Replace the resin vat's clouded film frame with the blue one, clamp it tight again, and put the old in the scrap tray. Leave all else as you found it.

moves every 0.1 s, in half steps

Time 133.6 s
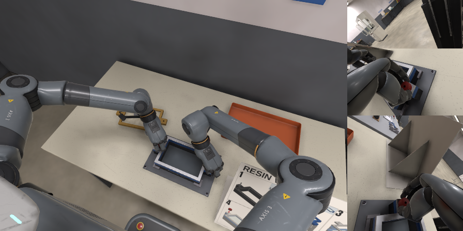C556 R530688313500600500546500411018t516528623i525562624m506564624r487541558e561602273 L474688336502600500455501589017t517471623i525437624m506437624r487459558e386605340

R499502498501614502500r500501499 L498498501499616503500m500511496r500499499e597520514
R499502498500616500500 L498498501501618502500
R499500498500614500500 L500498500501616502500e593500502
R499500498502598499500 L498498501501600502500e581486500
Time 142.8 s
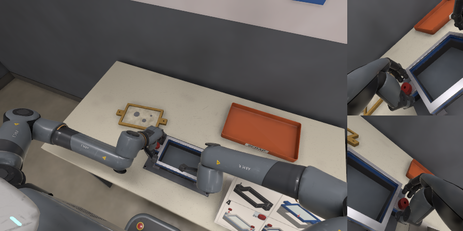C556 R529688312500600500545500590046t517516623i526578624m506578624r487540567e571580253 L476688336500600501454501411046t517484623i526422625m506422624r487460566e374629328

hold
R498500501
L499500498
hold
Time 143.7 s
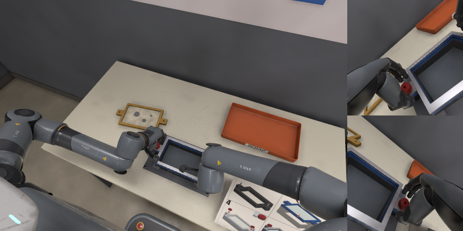C556 R528688313500600500544500590045t517516623i526578624m506578624r487540567e572580252 L476688336500600501454501411045t517484623i526423625m506422624r487460566e374630328

R500500500500508500500t500512500i499489500m500488500 L502500499500506500500t500488500i499512500m500512500
R501502502500516500500i499489500m500488500 L500500500500516500500t500490500i499512500m500512500
R501502502500554500500t500509500i499490500m500493500 L500500500498554501500t500491500i499506500m500510500
R501500502500592500500t500496500i500496500m500495500e476534567 L497500499498594501500t500502500i500505500m500505500e455424505
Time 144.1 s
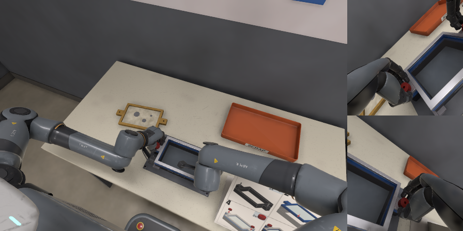C556 R529688313500600500561500579022t517526623i525565625m506565625r487540567e571582256 L476688336499600501438500422022t517473624i525435625m506435625r487460566e371626328

R501500502500608500500t500499500i500501500m500499500 L497500499499610498500t500498499i500503499m500501499
R501500502499606498500t501507498i500498499m500495498r500500499 L499502494497606499500t500489497i499509497m500503498r500500498
R501500497497588499500t502518496i499493498m500491496r500500497 L501502486497588499500t501480494i499515495m500507496r500500497
R502500492500568500500t502522494i499490497m500488495 L503502477497570499500t502481494i499517495r500500497e531428526
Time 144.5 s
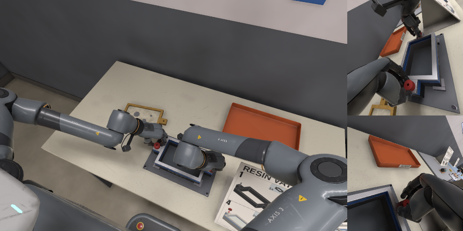C556 R529689315500600500599500516018t517529623i525561624m506565625r487540565e565591269 L475688337501600501401501486016t515470622i525434625m506440622r487460565e367607332

R501498490500558500500t502518495r500500497 L500500484500558500500t505481494i499515496m500506498r500500497e542426529
R501500493500556500500t500519494i500494498m500485494r500500497 L498500488498556501500r500500497
R501500493500556500500t499518494m500484494r500500497 L496502489499554503500t508482494r500500497e540460519
R498500492500556500500r500500497 L495502487500556504500t508481494i498518495m500504499r500500497e522512511
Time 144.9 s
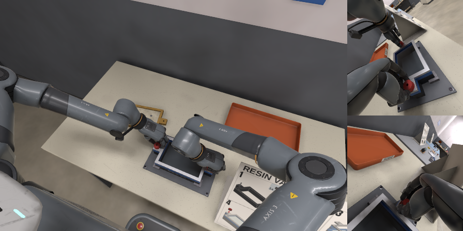C556 R530688315500600500596500473014t519531623i524557623m506565625r487540561e563596272 L476688337502600502404501527012t513468622i525434625m506444621r487460561e376594337

R498500492500558500500r500500497 L494502485498560504500e513540506
R496500493498558501500 L492502486497560502500r500499497e519554505
R494500494498572501500t498518494r500501498 L489502488498574504500e533550509
R492500493501596502500 L487502489500598504500t508483495i499516495m500501500e562542516
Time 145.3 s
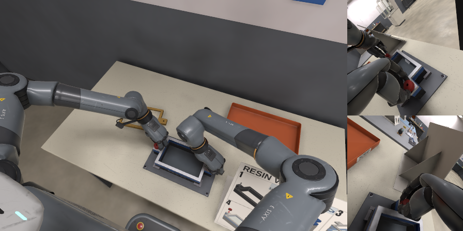C556 R531688314500600499573499432013t519531623i524557623m506565625r487541558e562602273 L476688337503600501427501568012t514468622i525434626m506445622r487459558e381603338

R492500493503610501500 L488502491499612505500t507485496i499516495m500501500r500499499e586532518
R492500493500614500500r500501499 L488502491498618504500t507487497i499515496m500499500e598524515
R488500495501614502500 L485502495499618503500t507489497i499513496r500499499e600514510
R487500498501616502500 L483502498500618504500t507490498m500498501e592508503
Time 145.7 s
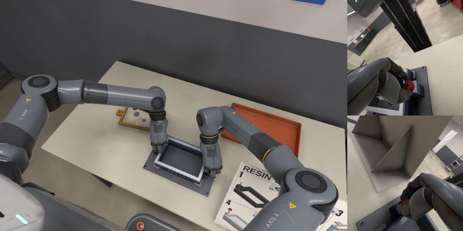C556 R532688312501600500498500400013t518531623i524557623m506565625r487542557e564609268 L476688336503600499504501600013t514469623i525434626m506445622r487458557e400608342

R487500501501604502500 L485502502500604504500t507491498i499512497m500498501e585494500
R486500503503586501500 L485502506502586503500t507489498i499512497e564486498
R488500507502556499500e515502470 L484502509502556503500t506488497m500501500
R489500509500526500500t497518494i500496499r500501499e506498490 L485502511502526503500m500501500
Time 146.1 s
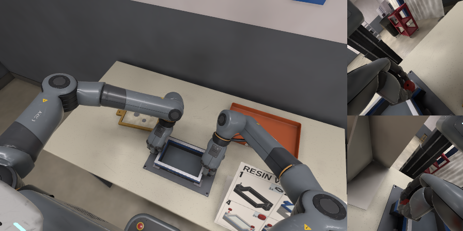C556 R532688311500600499440500420013t518531623i524557623m506565625r487542557e569612259 L476688335502600498561500579015t516471623i525435626m506443623r486458556e413607342

Lt506489497
Lt506490497i499511497m500499500
R490500510503500501500t497517494 L488502511t506492498i499510497
R490500510503498501500t498508497i500498499m500492497 Lt503496499i499505499
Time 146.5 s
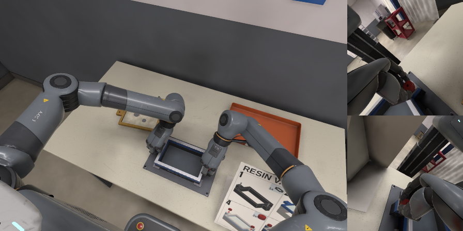C556 R532688311500600499437499422013t518531623i524557623m506565625r486543556e569612259 L476688335501600498564500577015t515471623i525435626m506443623r486458556e414606341

R492498509t501500500i500501500m500499500 L488500511501496502500t500499500i500499500m500501500
R492496509502494499500t500499500m500501500 L488498511501494502500t500501500m500499500
R493496508502490499500t500499500i500502500m500502500 L492498509501492502500t501501500i500498500m500498500
R493496508503462501500t499498500i500502500m500502500 L491498508501462502500t501502500i500498500m500498500
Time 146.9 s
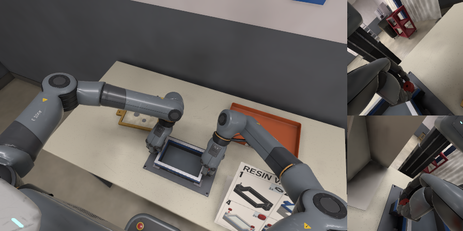C556 R531688311500600499441500419018t520529623i525559623m506567626r486543556e569611259 L475687336501600499561500579020t514473623i525433626m506441623r486458556e413606342

R493496508503420501500t499497500i500503500m500503500 L491500505501418502500t501503500i500497500m500498500
R493498508500392500500t498490500i501512501m500507499r500498504 L490500503499392503500t501508500i501493499m500489500r500501504e426498503
R495498507499384498500t498486500i502518500m500510499r500497506 L492500502498386501500t501512500i501489499m500481500r500501505e409490498
R499498503501384497500t498490500i502518500r500498507 L497500499500384500500t501509500i501492499m500480500r500501505e407488493
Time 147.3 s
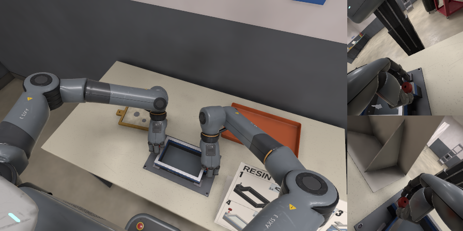C556 R530688313499600500496500400031t518523623i525568624m506572625r487542558e564608269 L474687337501600500505500600031t515478623i526428626m506433624r487458558e398606342

R502500499502382499500i501508500r500499506 L502498495500382500500t501504500m500490500r500501506
R502498499500388500500i500500501m500501500r500500504 L503496494498390501500m500500501r500501505e415470483
R500498500499400498500r500500503 L502498495497400499500r500501504
R501498502499410498500e498482501 L500500500499410498500i500501500e453454485
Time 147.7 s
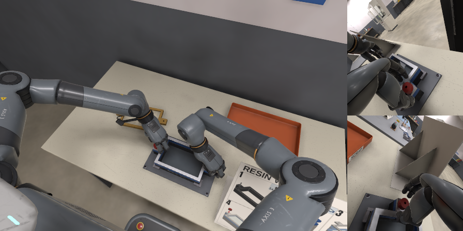C556 R530688313500600500577500437047t517515623i526579625m506578625r487540566e562601273 L475687336500600501424500565047t516484623i526421625m506421625r487460566e381600339

R498500501500424500500e505466497 L498502501499424498500
R498500501502438499500 L499500498500436500500
R500500500502444499500 L501500493500442500500e464514486
R498498501500444500500 L501498493499442498500
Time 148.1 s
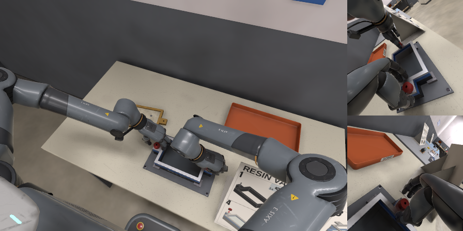C556 R530688314500600500599500483047t517515623i526578625m506578625r487540566e563595271 L475687336500600501402500519046t517484623i526422625m506421625r487460566e375596336

R497498499500436500500 L500500496499434498500
R497500499500428500500 L500502500500426500500
R497500499500420500500 L501502502502416499500
R500500500500408500500 L503502501502404499500
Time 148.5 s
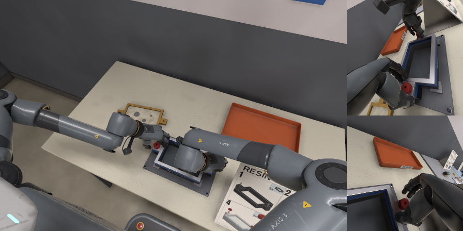C556 R529688314500600500593500537047t517515623i526578625m506578625r487540566e567588265 L475687335500600500406500466046t517484623i526422625m506422625r487460566e367612330

R501502497500398500500 L504502502502394499500
R500502496500406500500 L504502502502402499500e540580493
R501502497501426502500 L503502501502422499500
R502502499501460502500 L501502502503456501500
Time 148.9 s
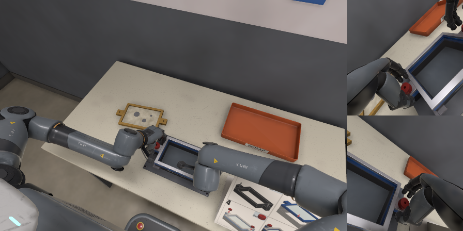C556 R528688313500600500549500587047t517515623i526578625m506578625r487540566e572581252 L476688336500600500448500414046t517484623i526422625m506422625r487460566e373628328

R500502500 L499502503503484501500
R498500501500500500500
hold
hold
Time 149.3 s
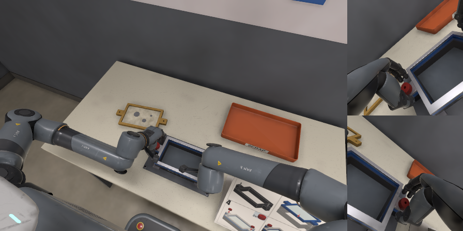C556 R528688313500600500544500590047t517515623i526578625m506578625r487540566e572581251 L476688336500600501454501411046t517484623i526422625m506422625r487460566e374630328

hold
R503500501500502500500t500505501i499494500m500494500 L502498499500502500500t500495500i499506500m500506500
R501502502500504500500t500511501i499488500m500489500 L500498500500504500500t500489500i499511500m500512500
R498502501500506500500t500511500i499487500m500488500 L498500501500506500500t500489500i499513500m500512500
